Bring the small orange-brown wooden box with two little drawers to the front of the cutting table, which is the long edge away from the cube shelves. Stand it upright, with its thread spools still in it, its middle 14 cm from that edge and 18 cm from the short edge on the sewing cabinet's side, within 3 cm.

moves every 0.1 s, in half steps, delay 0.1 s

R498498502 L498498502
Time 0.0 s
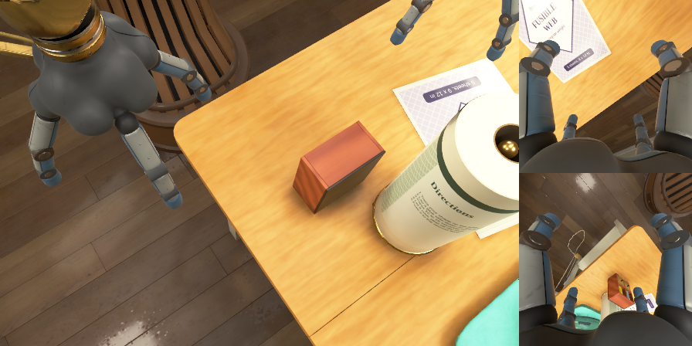C568 R458615312500600500583500556195t500390679i609500679m500609679r391500679e368586347 L580627378500600500417500444196t500610679i610500679m500390679r390500679e584537482

Ri503500499r497500499
Ri513500494r487500494
Ri523500489r477500489
R501498504i530500482r470500482
Ri521500487r479500487
Ri514500489r486500489
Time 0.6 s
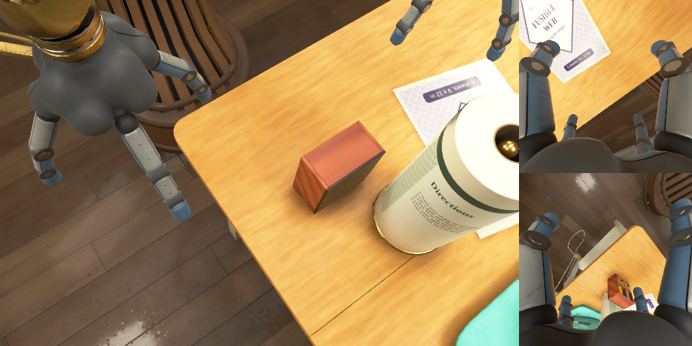C568 R458615312500600500583500556195t500390679i640500663m500609679r360500663e369586347 L580627378500600500417500444196t500610679i610500679m500390679r390500679e584537482

Ri506500495r494500495
hold
hold
R507500505498500498500t500506500m500494500e504490497
R517500507495500497500t500512500m500489500e499476496
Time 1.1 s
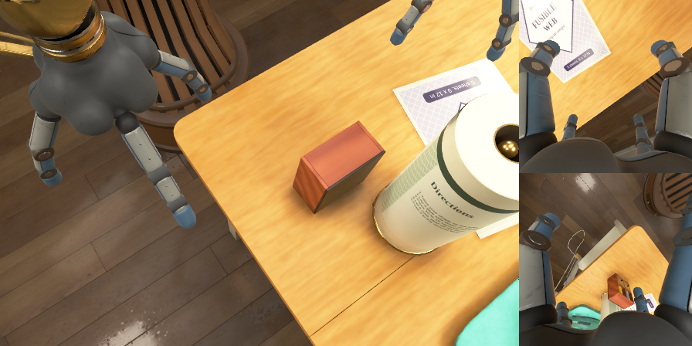C568 R459616312501600500583500556195t500392679i646500658m500608679r354500658e368586347 L580627378500600500417500444196t500610679i610500679m500390679r390500679e584538482

R536502510489500494500t500511500m500489500e499462494
R557506514484500489500t500509500m500489500e503456493
R577510521481500485500t500506500m500496500e511460494
R589512523477500484500t500505500m500496500e523478494
R596514526475500482500t500497500m500496500
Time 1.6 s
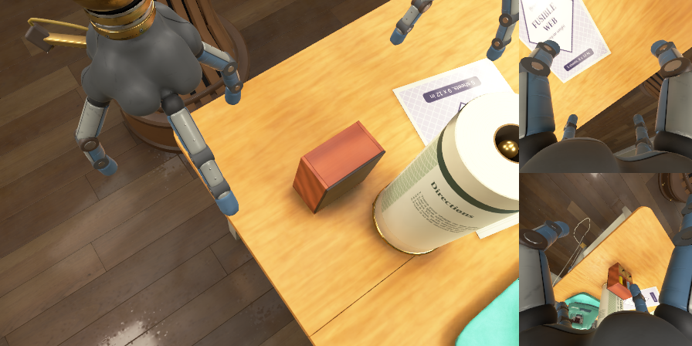C568 R476618315510598484583501556167t500408679i646500658m500594679r354500658e370576345 L580627378500600500417500444196t500610679i610500679m500390679r390500679e584537482

R598514528474498480500t500506501i497500503m500480501r503500503
R598512526474498480500t500501500i500500499m500499500r500500499 L500496502
R598516526472500480500t500507500i499500500m500493500r501500500e555524501
R598520526472500480500t500499499i502500498m500508499r498500498e555530503
R598522526472500480500e564544507
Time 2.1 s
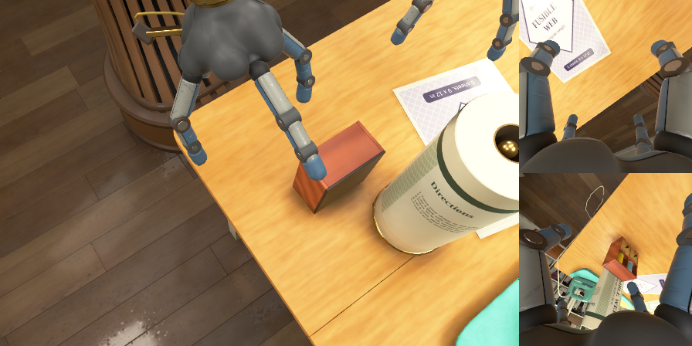C568 R504623321525589462583501556153t500412679i645500658m500584680r355500658e383581345 L580627378500600500417500444196t500610679i610500679m500390679r390500679e584537482

R596528524474500480500 L498500502
R591530523474498480500
R579532521475498482500
R564532517479500485500
R545528512484500489500
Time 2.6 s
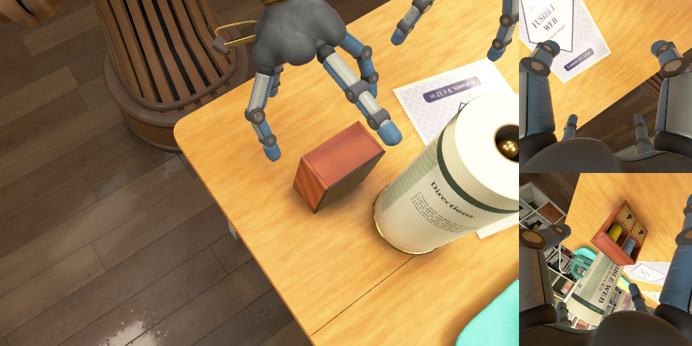C568 R527631326538574444582500557161t500409679i646500657m500590679r354500657e398592348 L580627378500600500417500444196t500610679i610500679m500390679r390500679e584537482

R528520507488500492500e521516506
R513512504
hold
hold
R496498503
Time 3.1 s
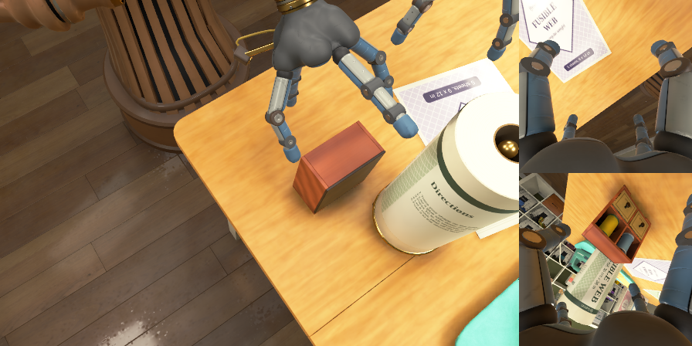C568 R532634326540570441583501556161t500409679i646500657m500590679r354500657e401593349 L580627378500600500417500444196t500610679i610500679m500390679r390500679e584538482

hold
hold
R496498503
hold
hold
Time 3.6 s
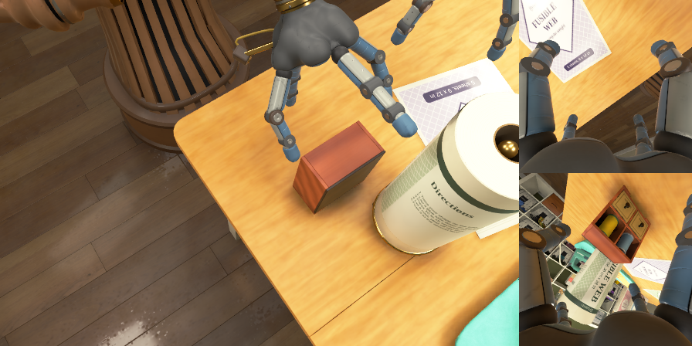C568 R532634327540570441582500557161t500409679i646500657m500590679r354500657e401593349 L580627378500600500417500444196t500610679i610500679m500390679r390500679e584538482

Rt500502500
R499508496t500508500m500495500
R503520491500500498500t500507500m500491500
R507538483t500503500m500496500
R510554474t500503500m500495500
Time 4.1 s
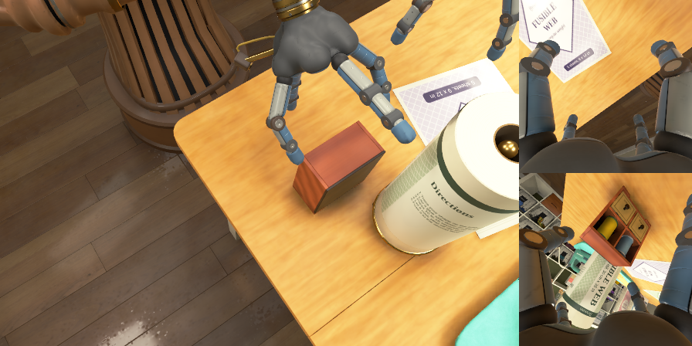C568 R533638324541569441583500556148t500416679i646500657m500584679r354500657e401596349 L580627378500600500417500444196t500610679i610500679m500390679r390500679e584538482

R512558474t500507500m500491500
R512552476t500508500m500489500
R507538483t500508500m500488500e507514507
R502522489t500507500m500488500
R499506496t500506500m500488500
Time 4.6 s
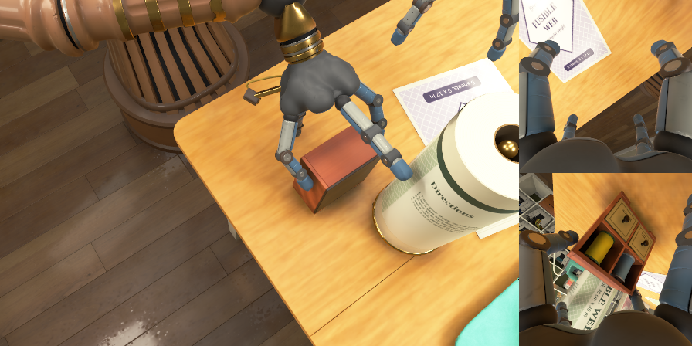C568 R536651318541569441583500556123t500426679i646500657m500569679r354500657e403601351 L580627378500600500417500444196t500610679i610500679m500390679r390500679e584537482

Rt500493500m500488500
Rt500499500m500499500
Rt500513499i496500503m500486497r504500504
Rt500526496i493500506m500472492r507500506
Rt500531494i492500506m500461487r507500506
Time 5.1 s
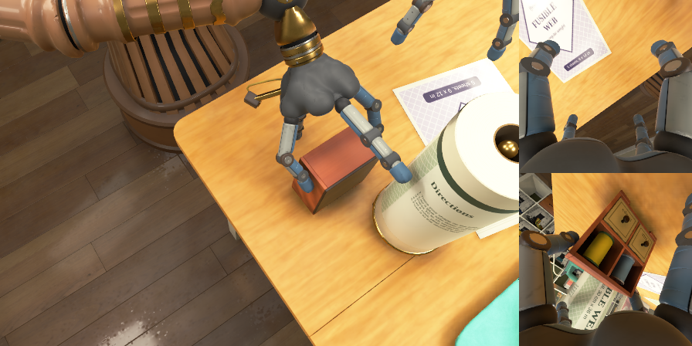C568 R536651318541569441583500556116t500427679i643500660m500563679r357500660e403602351 L580627378500600500417500444196t500610679i610500679m500390679r390500679e584537482

Ri492500506r508500506
R498498502t500531494i492500506m500458486r508500506
Ri492500505r508500506
Ri492500505r508500505
Ri492500505r508500505
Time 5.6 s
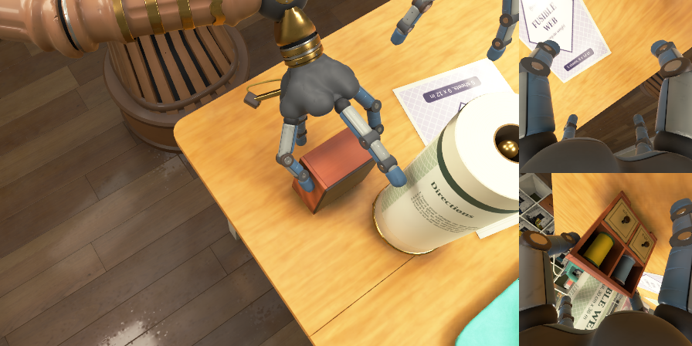C568 R536651318541569441582500557115t500428679i630500669m500563679r369500669e403602351 L580627378500600500417500444196t500610679i610500679m500390679r390500679e584537482

Ri492500505r508500505
R498492502i492500504r508500505
R498482502i492500504r506500503
R496464503i493500504
R493448505
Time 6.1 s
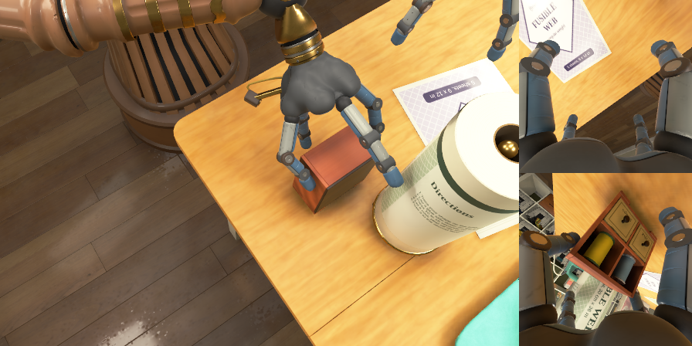C568 R536648318541569441582500557115t500428679i618500676m501563679r380500675e403600351 L580628378500600500417500444196t500610679i610500679m500390679r390500679e584537482

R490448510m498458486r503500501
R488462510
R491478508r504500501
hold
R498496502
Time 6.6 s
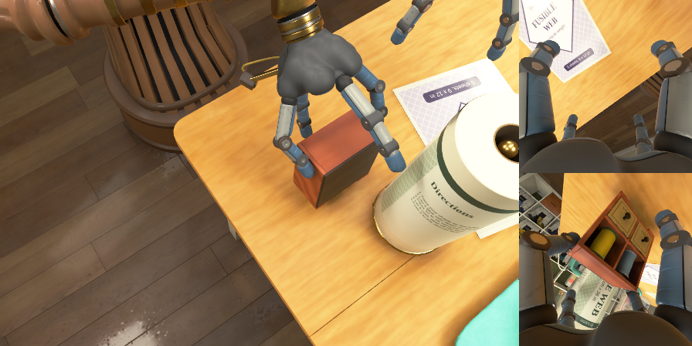C568 R534640320541569441582500557115t500428679i616500677m501563679r385500677e401597350 L580627378500600500417500444196t500610679i610500679m500390679r390500679e584537482

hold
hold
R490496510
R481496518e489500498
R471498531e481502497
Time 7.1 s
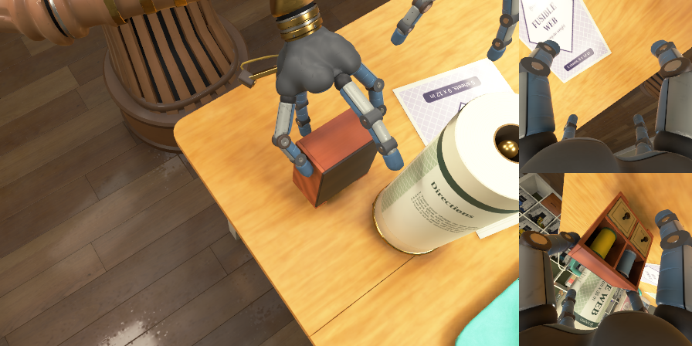C568 R532640322541569441582500557115t500428679i616500677m501563679r385500677e400597349 L580628378500600500417500444196t500610679i610500679m500390679r390500679e584537482

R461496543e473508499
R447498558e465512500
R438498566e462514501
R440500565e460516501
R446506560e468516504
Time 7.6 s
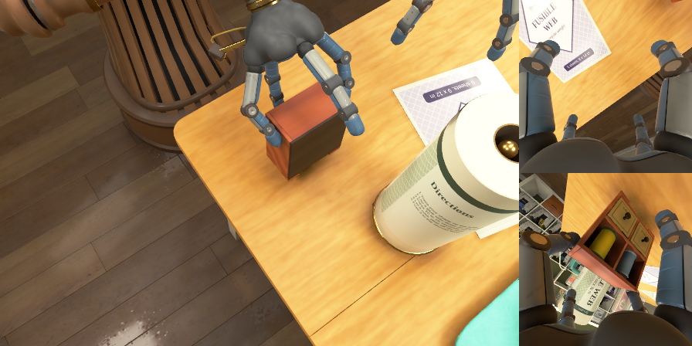C568 R519640337542569441582499557115t500428679i616500677m501563679r385500677e390600349 L580627378500600500417500444196t500610679i610500679m500390679r390500679e584538482

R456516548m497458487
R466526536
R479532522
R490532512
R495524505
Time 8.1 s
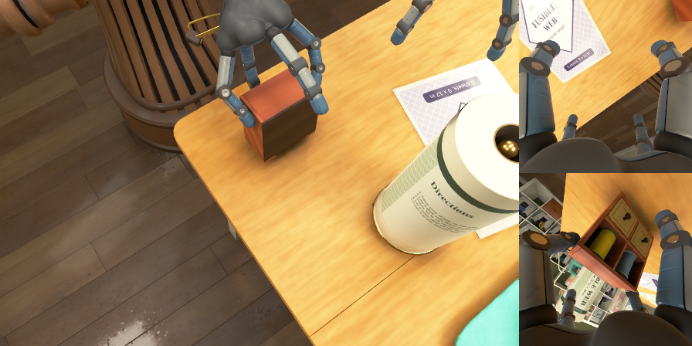C568 R511648345541569441582500557115t500428679i616500677m499563679r385500677e384606351 L580627378500600500417500444196t500610679i610500679m500390679r390500679e584538482

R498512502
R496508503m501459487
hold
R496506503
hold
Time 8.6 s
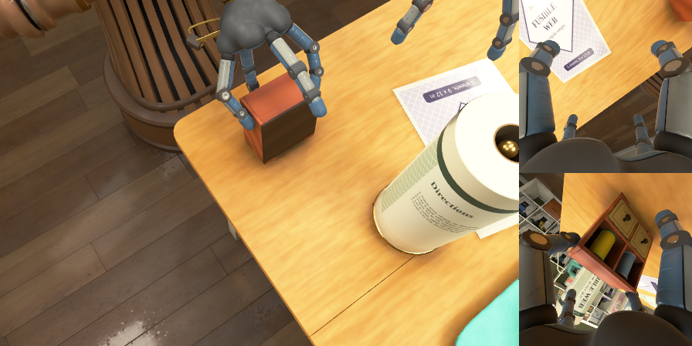C568 R511649345541569440582501557115t500428679i616500677m497563679r385500677e385606351 L580627378500600500417500444196t500610679i610500679m500390679r390500679e584538482

R498508502t500523496m502469492
Rt500508499m501489498
R496506503t500499500m500501500
Rt500499500
Rt500498500m501501500
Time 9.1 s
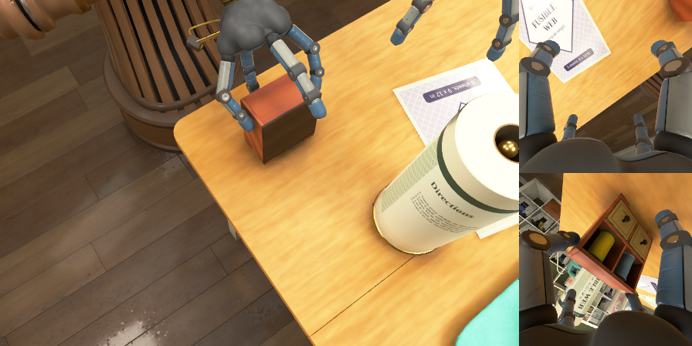C568 R511650345541569440582500557120t500426679i616500677m496566679r385500677e384607352 L580628378500600500417500444196t500610679i610500679m500390679r390500679e584538481

Rt500498500m501501500
Rt500492501i507500497m501507500r493500497
Rt500488501i517500491m502515500r484500492
Rt500490500i521500487m502514500r478500488
Ri519500487r481500487
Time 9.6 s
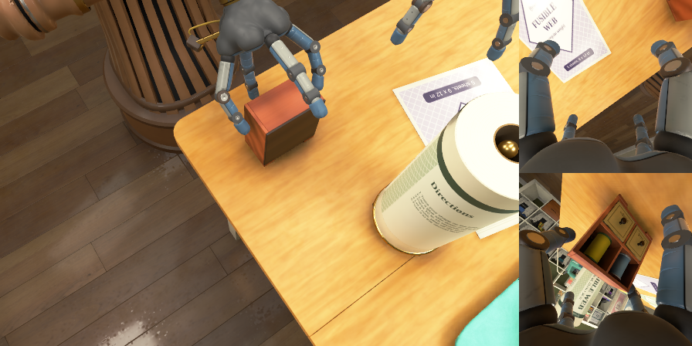C568 R511650345541569441582500557144t500415680i631500669m499578679r369500669e384607352 L580627378500600500417500444196t500610679i610500679m500390679r390500679e584537482

Rt500499499i512500491m501503500r487500490
Rt500501500i508500493r495500496
Rt500503500i504500496r491500492
Rt500504500i505500496r492500493
Rt500499500m500504500r495500496
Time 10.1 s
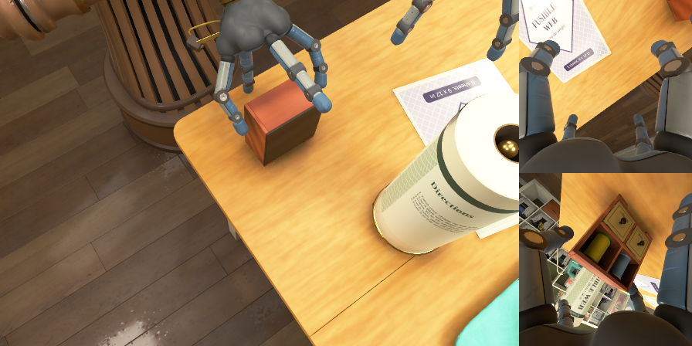C568 R511650345541569441582500557146t500416679i642500661m500581679r356500660e384607352 L580627378500600500417500444196t500610679i610500679m500390679r390500679e584537482

R498488502t500494500i504500496m500509500
R498474502i501500499
R498454502
R498436500e508466486
R493422497e503454483
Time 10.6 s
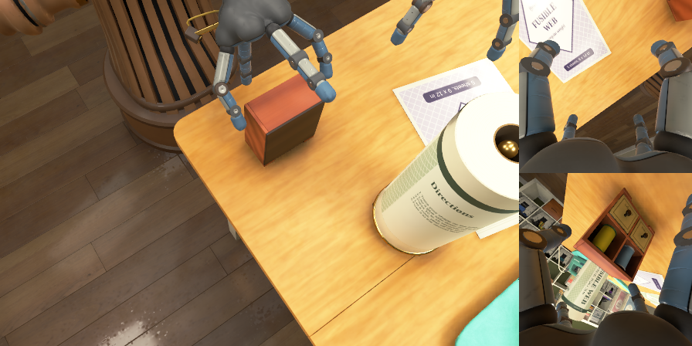C568 R511641345541569441582500557160t500410679i646500658m500590679r354500658e385602350 L580627378500600500417500444196t500610679i610500679m500390679r390500679e584538482

R487416494
R480426487500500500500
R477442486
R480462489
R486478492
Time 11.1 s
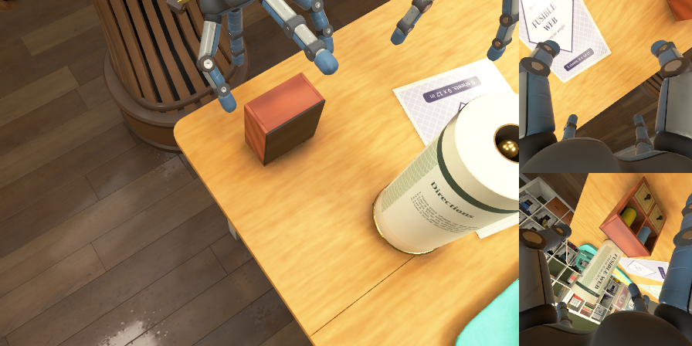C568 R507623342541569441582500557160t500410679i646500658m500590679r354500657e382593347 L580627378500600500417500444196t500610679i610500679m500390679r390500679e584538482

R493490497
hold
R498498502
hold
hold
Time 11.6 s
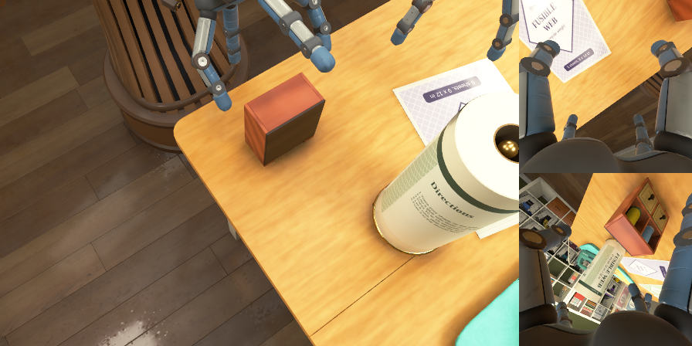C568 R506622342541569441582500557160t500410679i646500658m500590679r354500657e381593347 L580627378500600500417500444196t500610679i610500679m500390679r390500679e584538482

hold
hold
hold
hold
hold
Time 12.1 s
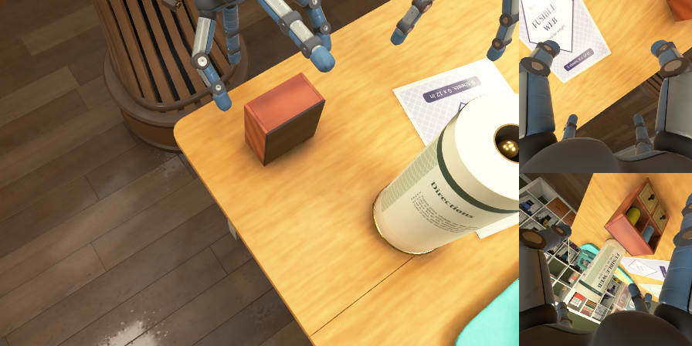C568 R506622342541569441582500557160t500410679i646500658m500590679r354500657e381593347 L580627378500600500417500444196t500610679i610500679m500390679r390500679e584537482

hold
hold
hold
hold
hold
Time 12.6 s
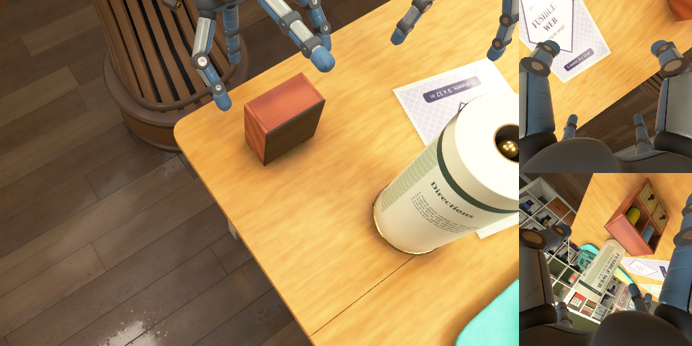C568 R506622342541569441582500557160t500410679i646500658m500590679r354500657e381593347 L580627378500600500417500444196t500610679i610500679m500390679r390500679e584537482

hold
hold
hold
hold
hold
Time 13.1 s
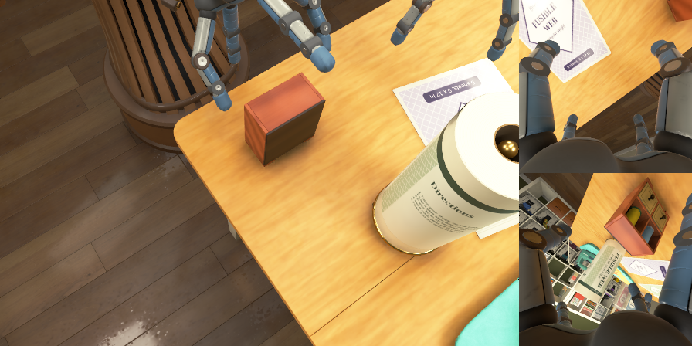C568 R506622342541569441582500557160t500410679i646500658m500590679r354500657e381593347 L580627378500600500417500444196t500610679i610500679m500390679r390500679e584537482

done
